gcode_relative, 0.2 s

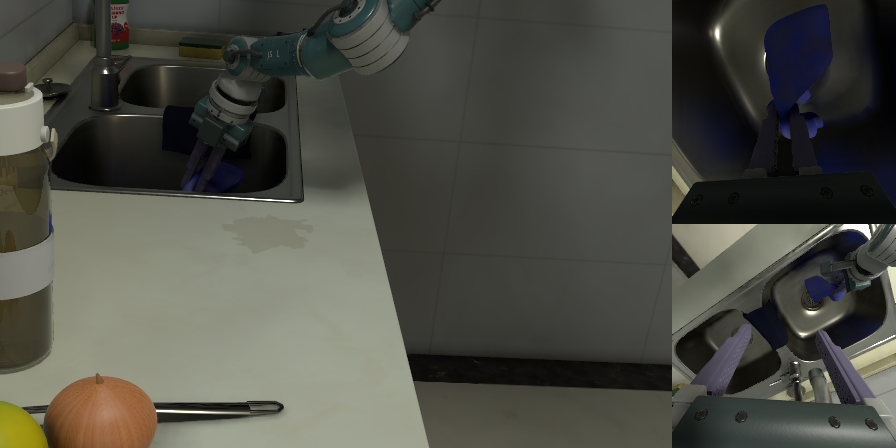R 331 -113 1081, -1 3 -100, 60 80 2, 80. L 404 50 766, 34 -20 -92, -86 31 -39, 11. Camera 301 1329 1260, -9 -92 -39, -99 6 8

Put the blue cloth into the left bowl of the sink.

T2 G91 G1 X-0.1 Y-0.3 Z-37.9 A0.0 B0.0 C0.0 S6.5
